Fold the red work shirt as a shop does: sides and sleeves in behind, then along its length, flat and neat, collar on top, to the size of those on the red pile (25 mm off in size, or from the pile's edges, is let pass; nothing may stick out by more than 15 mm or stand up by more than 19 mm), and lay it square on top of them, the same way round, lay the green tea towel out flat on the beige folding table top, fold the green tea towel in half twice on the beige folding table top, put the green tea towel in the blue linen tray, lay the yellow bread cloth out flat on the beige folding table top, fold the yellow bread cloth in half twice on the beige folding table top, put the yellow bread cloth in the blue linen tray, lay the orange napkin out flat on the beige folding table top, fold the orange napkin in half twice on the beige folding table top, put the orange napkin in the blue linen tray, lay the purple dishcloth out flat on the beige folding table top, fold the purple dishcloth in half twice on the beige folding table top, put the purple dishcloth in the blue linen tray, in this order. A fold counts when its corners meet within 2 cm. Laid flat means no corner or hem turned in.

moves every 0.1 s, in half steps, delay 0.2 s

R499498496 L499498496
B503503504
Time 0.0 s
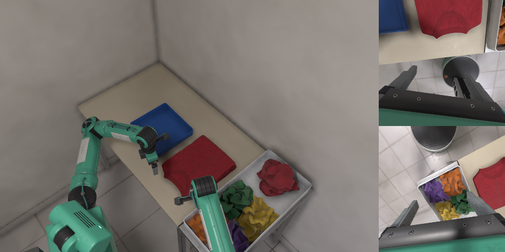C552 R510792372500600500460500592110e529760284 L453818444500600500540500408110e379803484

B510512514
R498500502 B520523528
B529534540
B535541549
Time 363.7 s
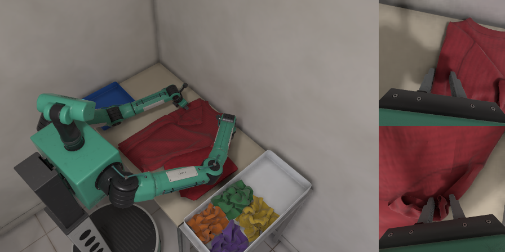C552 R549878514500600500577500564034e520807427 L490880588532591527565500424034e388837533

hold
L498500498
L498504498
L498508498
L498510500
L498510500
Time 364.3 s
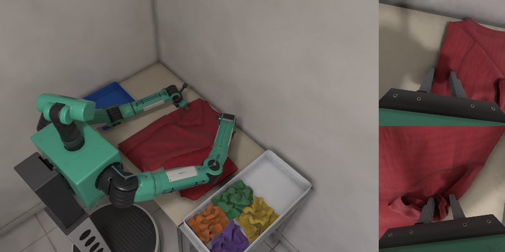C552 R549878515500600500577500564034e520807427 L490881588532591528565500424034e388838533

L498498498
L496498499
hold
hold
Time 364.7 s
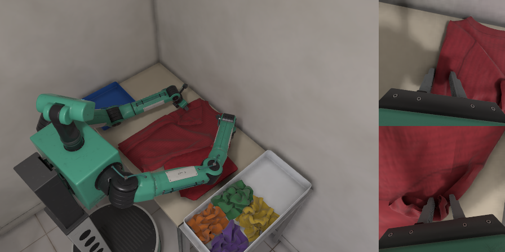C552 R549878514500600500577500564034e519807427 L490881588532591527565500424034e388837532

hold
hold
R498498498500500500493 L494498503500500500493
R498498498500500500490 L493498505500500500486
R498496498500500500490 L493498505
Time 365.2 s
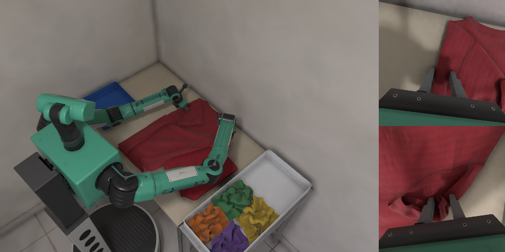C552 R549878515500600500577500564034e520807427 L490881588532591527565500424034e388838532

R498496498500500500490 L493498505500500500479
L493498505
R498498500500500500494 L493500505500500500495
L493500505
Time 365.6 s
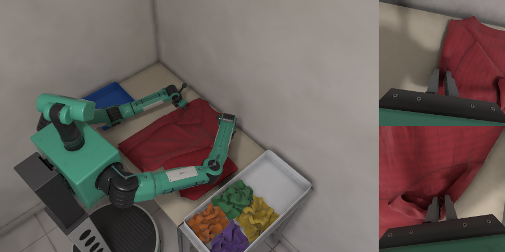C552 R549878514500600500577500564014e520807427 L489881589532591527565500424014e388838533

R496498501500500500495 L493498505500500500495
L493498505
L493500505
hold
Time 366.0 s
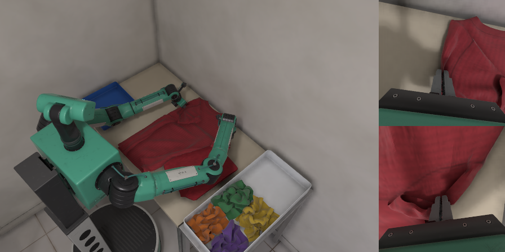C552 R549878515500600500577500564003e519807427 L488881591532591527565500424003e387838534

hold
L498498500
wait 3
R498496498
hold
hold
R498494498
R498488498 L494498501
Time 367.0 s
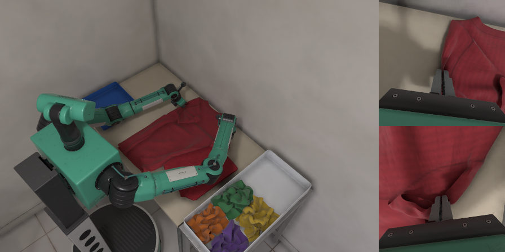C552 R549878515500600500577500564003e519807427 L488881591532591527565500424003e387837534

R500482498 L492496501
R500476498 L490496501
R499470496 L490494501
R499468496 L490494503
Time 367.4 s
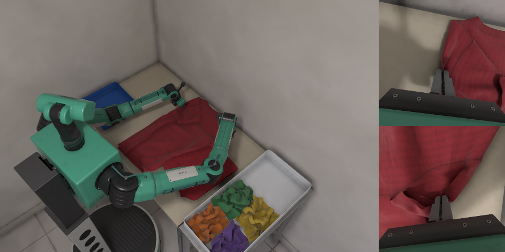C552 R549876514500600500577500564003e520806427 L487881591532591527565500424003e386838534

R499468494 L488494504
R499470494500498500500 L485494506
R503472490500494500500 L481494507
R504476487500488500500 L479494509
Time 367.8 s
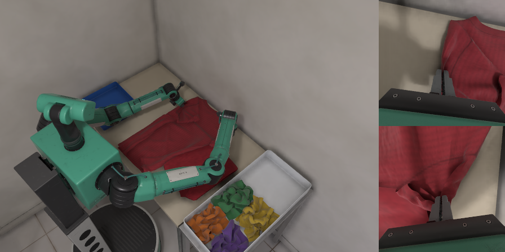C552 R550870514500600500577500564003e521804425 L485880592532591527565500424003e385838535

R506482483500480500500 L477496509
R505488481500476500500 L473498510
R505494479500472500500 L469500512
R505498477500472500500 L471500512
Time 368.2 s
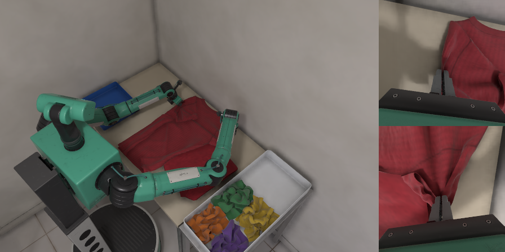C552 R551866511500600500568500574003e524801421 L481880594532591527565500424003e380840536

R501502480500474500500 L475500509
R500504484500480498500 L479500509
R498504488498486498500 L485500506
R497502492498492500500 L490500503
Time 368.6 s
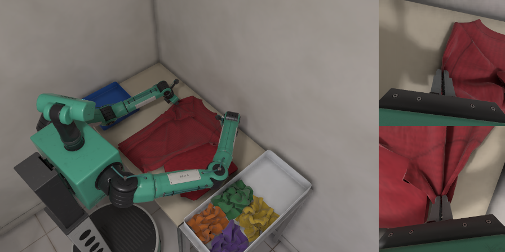C552 R552866507500600501554500584003e525801418 L476880596533591527565500424004e377841537

R497500494
hold
R499498496500500498500 L496498501
hold
